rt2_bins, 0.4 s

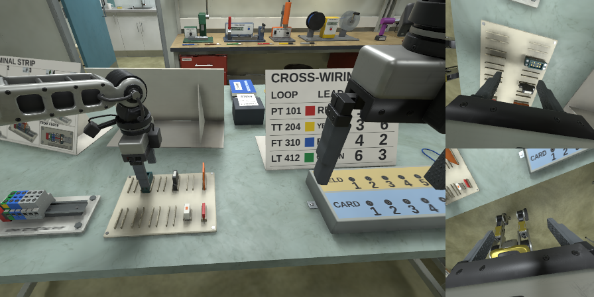R 305 -153 306, 0 0 -100, 0 -100 0, 110. L 514 212 100, 0 0 -100, 99 12 0, 74. Base. Camera 127 5 467, 80 5 -60, 6 -100 0

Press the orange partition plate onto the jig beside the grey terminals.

0 128 128 128 128 128 128 0 155 59 129 128 128 128 83 128 128 128
